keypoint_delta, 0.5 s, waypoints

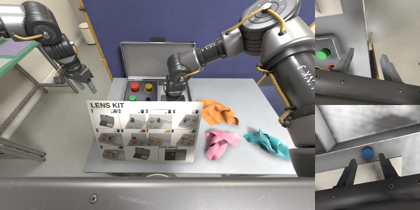R 72 550 338, 0 100 -9, 100 0 -1, 50. L -336 422 399, 0 100 0, -94 0 34, 60. Base. Head 0 54. Camera 603, 0 81 58, 100 0 0

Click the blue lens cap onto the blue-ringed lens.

R501541497499500501499500501 L500500500 B500500500
